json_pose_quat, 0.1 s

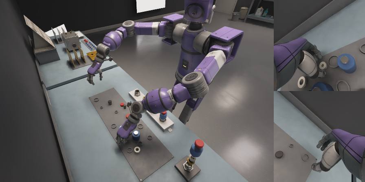R 592 -300 162, -1 0 -100, 98 17 -1, 50, tips 15 14 124, 24 80 126, 7 79 125, -10 40 66. L 626 141 33, 0 0 -100, -98 -18 0, 35, tips 15 -22 124, 24 -72 125, 6 -72 125, -10 -41 66. Base. Camera 814 573 789, -41 -64 -65, -83 55 -2
{"right": {"position": [0.592, -0.300, 0.162], "rotation": [0.002, -0.643, -0.766, 0.003], "gripper": 0.050, "thumb": [0.015, 0.014, 0.124], "index": [0.024, 0.080, 0.126], "middle": [0.007, 0.079, 0.125], "ring": [-0.010, 0.040, 0.066]}, "left": {"position": [0.626, 0.141, 0.033], "rotation": [0.002, -0.768, 0.641, 0.001], "gripper": 0.035, "thumb": [0.015, -0.022, 0.124], "index": [0.024, -0.072, 0.125], "middle": [0.006, -0.072, 0.125], "ring": [-0.010, -0.041, 0.066]}, "base": [0.000, 0.000, 0.000]}

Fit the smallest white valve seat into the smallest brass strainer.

{"right": {"ring": [-0.010, 0.040, 0.065]}, "left": {"position": [0.626, 0.140, 0.021], "rotation": [0.002, -0.768, 0.641, 0.000], "gripper": 0.026, "thumb": [0.015, -0.026, 0.124], "index": [0.024, -0.069, 0.125], "middle": [0.006, -0.067, 0.125]}}
